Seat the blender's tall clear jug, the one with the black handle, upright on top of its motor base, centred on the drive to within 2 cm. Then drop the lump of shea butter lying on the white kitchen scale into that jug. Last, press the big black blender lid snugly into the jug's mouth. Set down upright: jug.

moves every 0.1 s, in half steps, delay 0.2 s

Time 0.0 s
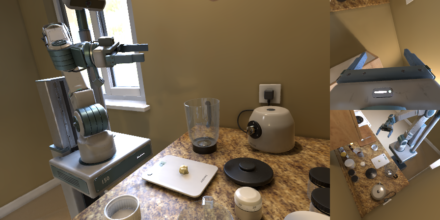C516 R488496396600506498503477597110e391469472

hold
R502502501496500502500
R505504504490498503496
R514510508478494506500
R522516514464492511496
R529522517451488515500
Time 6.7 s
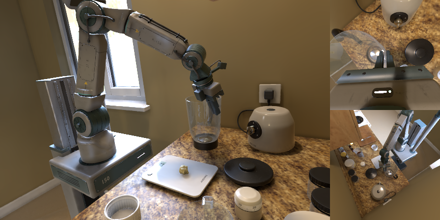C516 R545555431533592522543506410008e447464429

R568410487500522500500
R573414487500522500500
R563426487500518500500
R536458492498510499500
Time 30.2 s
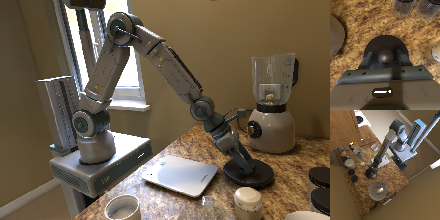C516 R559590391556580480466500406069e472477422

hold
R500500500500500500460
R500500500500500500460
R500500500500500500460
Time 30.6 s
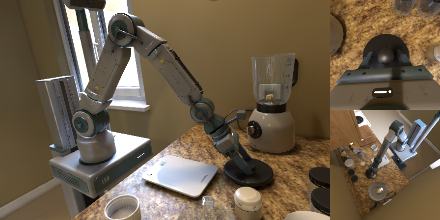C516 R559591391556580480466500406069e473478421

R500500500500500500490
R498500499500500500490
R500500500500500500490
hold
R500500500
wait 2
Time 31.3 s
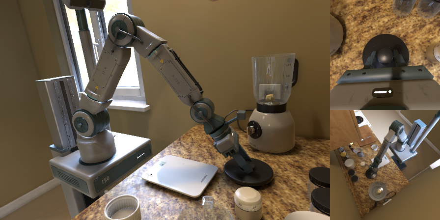C516 R559591391556580480466500406049e473478421

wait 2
R502488501
R502474501
R505448504
R507424508
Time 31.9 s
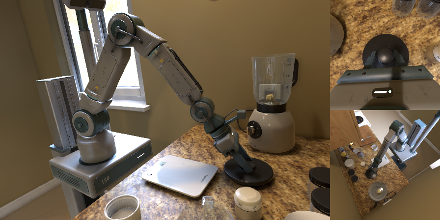C516 R559590391556580480466500406049e473478422

R513404513500496500500
R517392518500494500500
R518388519500492500500
R519386522500490500500
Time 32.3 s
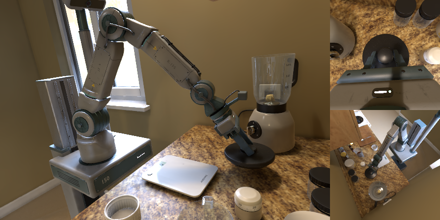C516 R561572393557580481468500405049e463471426

R518386519500490500500
R518388519501490498500
R520388520501492498500
R520388520500492500500
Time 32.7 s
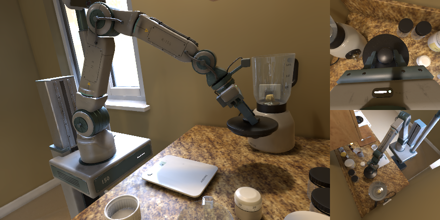C516 R565551397557580484474500404049e456467427

R521388521500492500500
R520388520500490500500
R520388520500490500500
R520388520500492500500
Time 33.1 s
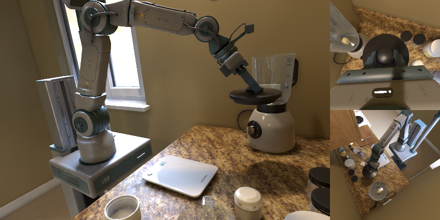C516 R568529401558580488479500402049e451465429

R525392527500492500500
R533398535500490500500e531510506
R548420552501488498500e547518508
R562444570501488498500
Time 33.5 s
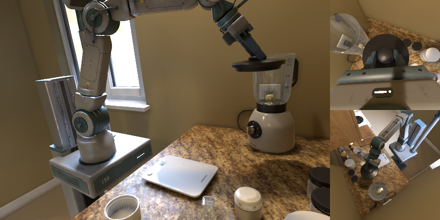C516 R573506406559581492486500401049e452465429

R573474583500490500500
R575492587498492499500
R573504583498492499500
R564506574501492498500
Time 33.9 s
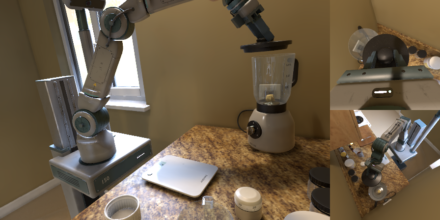C516 R585496420559581497493500400049e464470431

R552510560501494498500
R540514546
R524514531
R515512517
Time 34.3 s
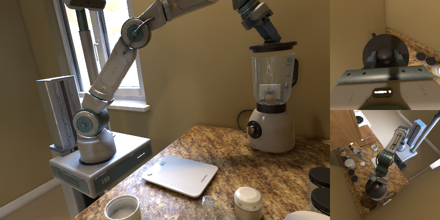C516 R598499435560580499498501400049e481481436

R507506508
R502502501500498500500
hold
hold
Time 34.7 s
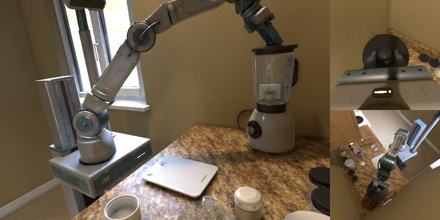C516 R600500438560580499498501400049e483483438

hold
R499500502
R497504500
R497506500
R497506500
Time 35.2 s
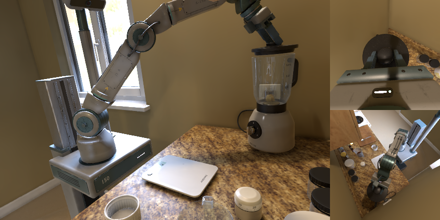C516 R600501438560580500499500400049e483483437

R499506502
R499508502
R499508502
R497508500
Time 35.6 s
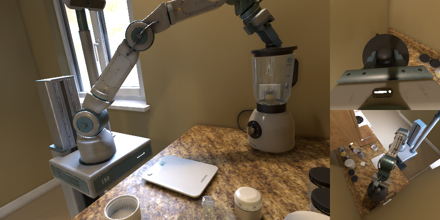C516 R600502438560580500499500400049e481481437

R498508499
R498508499
R500508500
R500510500
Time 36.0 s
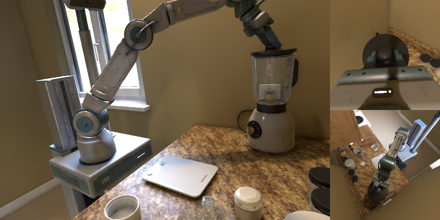C516 R600504438560580500499500400049e480481437

R500516500
R503520500500500503500
R506524499
R506526499501500506500
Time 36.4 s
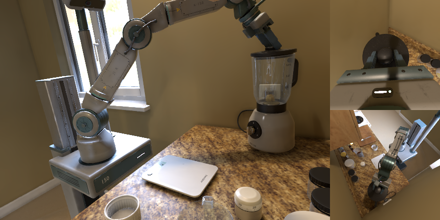C516 R600504438561579500499500400049e479480437

R506528499
R507528500501500506500
R508534499
R510538500501500506500
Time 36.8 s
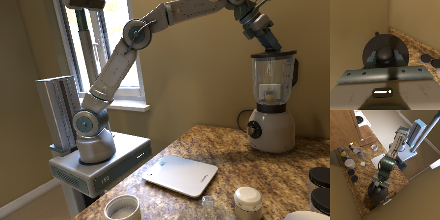C516 R600505438560580500499500400049e480480437

R511540498
hold
hold
R507530500
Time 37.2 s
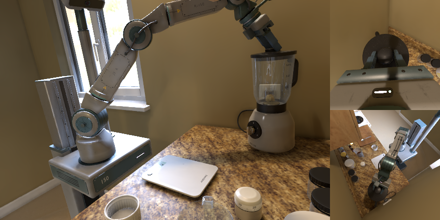C516 R600505438560580499499500400049e481481437

R504520501500500503500
R503512500
R500504500
R500500500502500501500
R500498500
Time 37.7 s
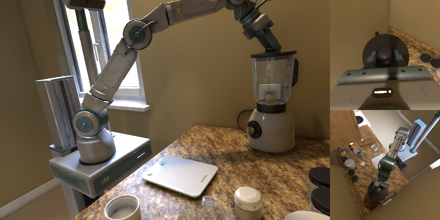C516 R600505438560580499499500400049e480481437

hold
hold
R498496499
hold
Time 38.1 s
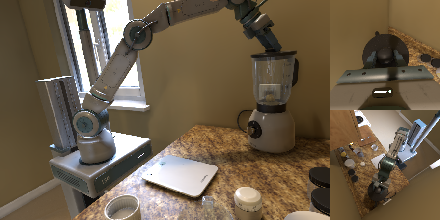C516 R600505438560580500499500400049e480481437

hold
R500498500500502497523
hold
R499498502500500500500
hold
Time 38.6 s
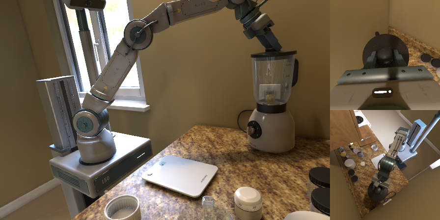C516 R600505438560580500498501400058e480481437

R498498499
R493486500
R481470498500500500505
R467456500
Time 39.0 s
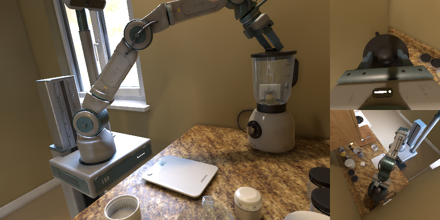C516 R600505438560580499498501400072e480481437

R444450500501500506505
R419448501500500513500
R406456501499500517504
R406464501499500517500
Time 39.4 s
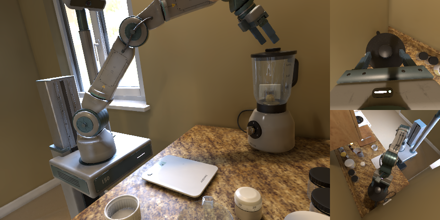C516 R591496438558582500498501400082e473475437

R417472500501500516503
R433478499500500513500
R450484500500500510500
R469490501500500507500
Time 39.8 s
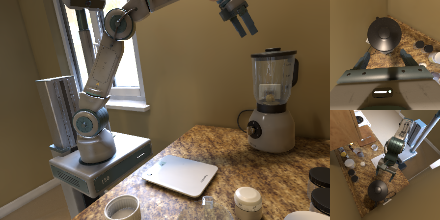C516 R575490438550587500498500400089e464470438

R483494499
hold
hold
hold
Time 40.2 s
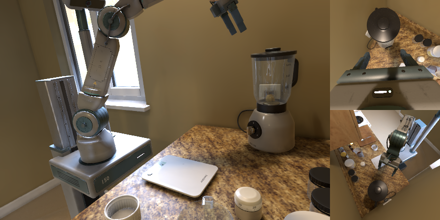C516 R568487438545589499498500400089e460468438

hold
hold
hold
hold
